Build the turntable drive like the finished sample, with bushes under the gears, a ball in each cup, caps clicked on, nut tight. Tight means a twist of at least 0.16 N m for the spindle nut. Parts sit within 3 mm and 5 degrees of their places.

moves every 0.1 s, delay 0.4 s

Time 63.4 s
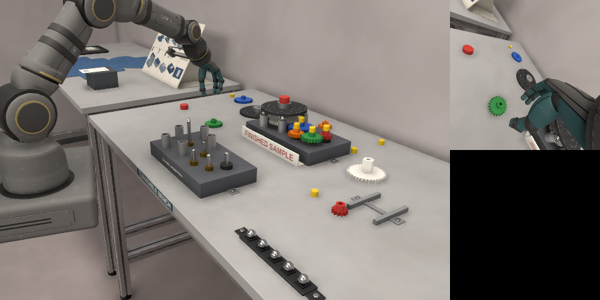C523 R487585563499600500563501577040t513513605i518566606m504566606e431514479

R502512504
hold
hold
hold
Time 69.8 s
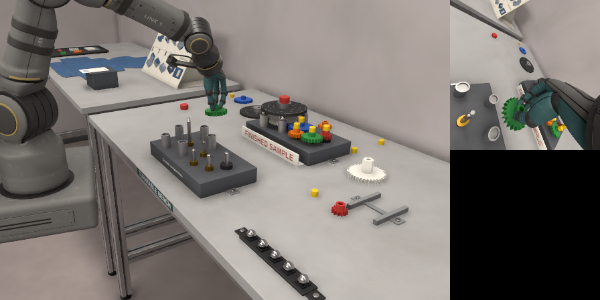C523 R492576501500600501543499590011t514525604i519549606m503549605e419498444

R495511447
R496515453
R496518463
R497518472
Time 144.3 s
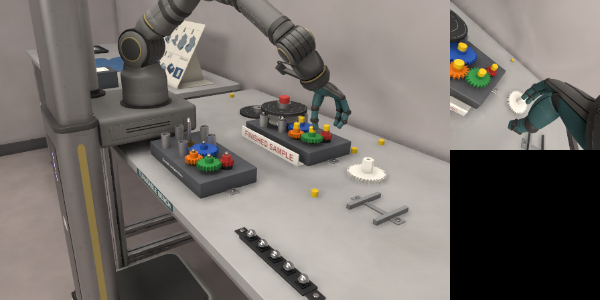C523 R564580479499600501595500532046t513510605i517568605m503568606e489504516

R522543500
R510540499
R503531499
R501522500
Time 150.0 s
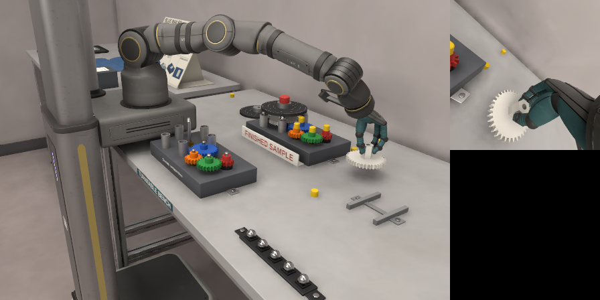C523 R585591479500600501594500535017t512523604i519554605m503551605e498526511

R446479509500491500500
R443484509501490501500
R442487508501488501500
R443488507501487501500
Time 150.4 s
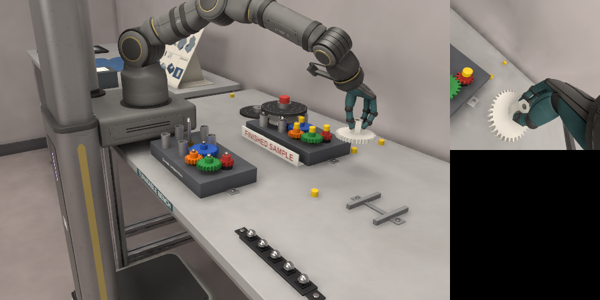C523 R575577482500600500592500540016t513524604i519554605m503551605e492507516

R443490507500487501500
R445490508500487501500
R445490509500486501500
R444490509500486501500
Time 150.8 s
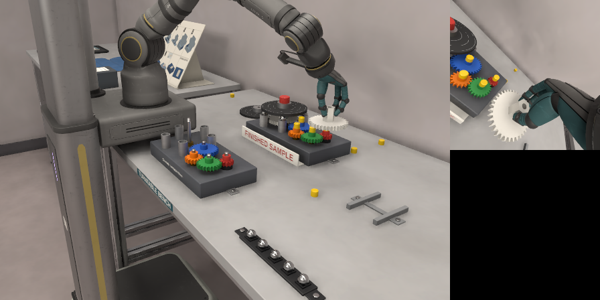C523 R557572484500600501587499549016t513524604i519555605m503551605e481495519

R443489510500486501500
R442490510500486501500
R442491510501487501500
R442493510501487501500
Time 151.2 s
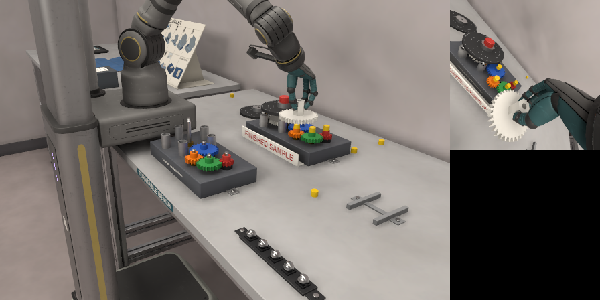C523 R539569487500600500579499561016t513524604i519555605m503551605e472487521

R442494510501487501500t503516495i498488496
R443495510500488501500
R443496510500489501500
R443497511500490501500
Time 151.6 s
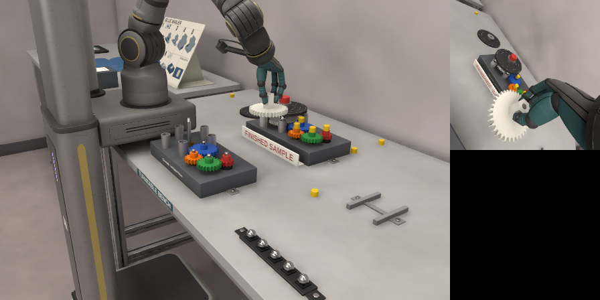C523 R521566490500600500569500572016t513524604i519555605m503551605e462482524

R444499512500491501500
R445504515500492501500
R449509517500494501500
R455514518
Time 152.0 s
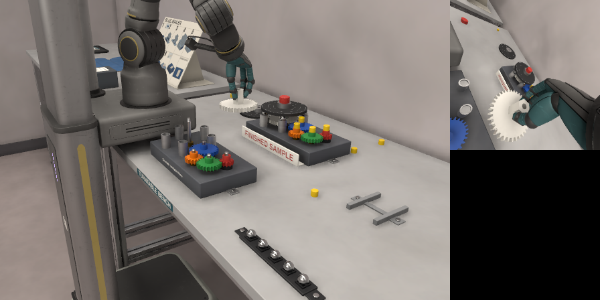C523 R503564493500600500559500580016t514524604i517555605m503551605e452479528

R463517516
R473519513
R482517510
R489514507
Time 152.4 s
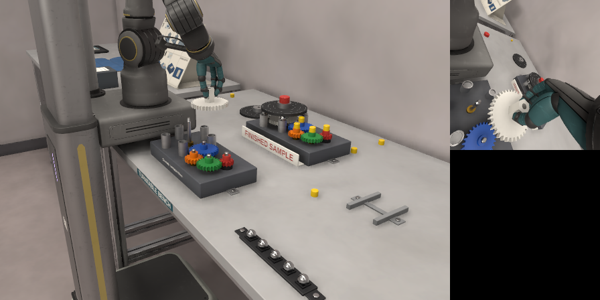C523 R486566497500600500553500585016t514524604i517555605m503551605e442477533

R493509505t501516495m501497499
hold
R499502501
hold
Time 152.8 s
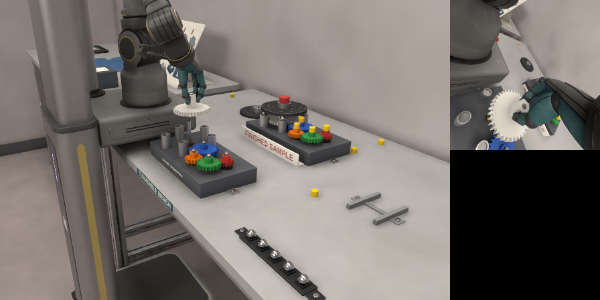C523 R477571501500600500552500585016t514524604i517555605m503551605e439477534

hold
hold
hold
hold
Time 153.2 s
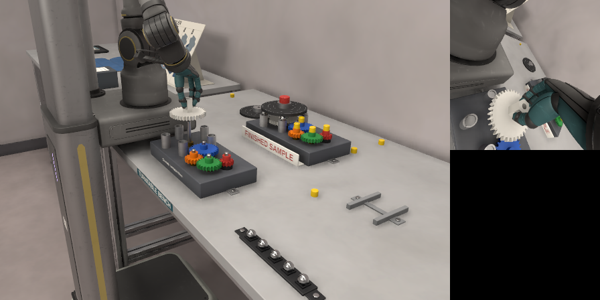C523 R475573502500600500552500585016t513524604i517555605m503551605e439477534

hold
R502499500
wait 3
R501500500
R501501501500502500500
R502502501500504500500
R502503502500505500500
R502503501500506500500
R501504501
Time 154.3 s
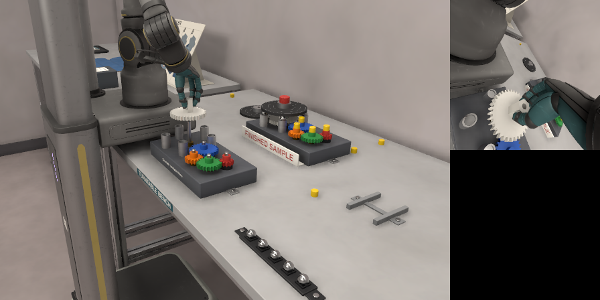C523 R475573502500600500552500585016t513524604i517555605m503551605e440477534

R501504501
R501505500
R501506500t500516495m500497499
R501506500
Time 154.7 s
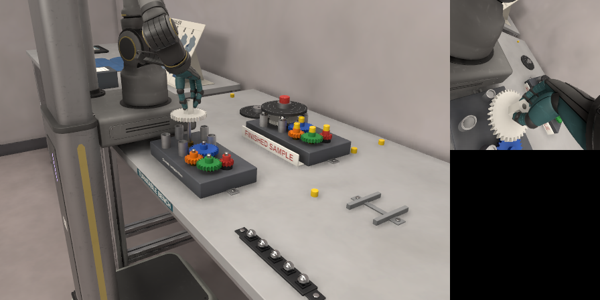C523 R476574502500600500557500582016t513524604i517555605m503551605e439477534

R501506501
R501505501
R501505501
R501505500
